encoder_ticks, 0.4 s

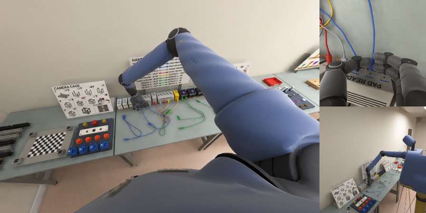R joints 92 1 -130 79 -62 7 74, 775 27 43, -2 -18 -98, -9 98 -18, 1, tips 0 -14 158, 15 9 160, -15 11 160. Torso joints 857. Base. Head -12 52. Camera 133 -18 866, 60 -13 -79, -21 -98 0
3093,2063,572,2951,1346,2132,2888,1,0,-14,158,15,9,160,-15,11,160,857,0,0,2048,1912,2639

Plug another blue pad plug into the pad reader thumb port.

3093,2063,572,2951,1346,2132,2888,0,0,-7,154,15,5,157,-15,3,156,857,0,0,2048,1912,2639
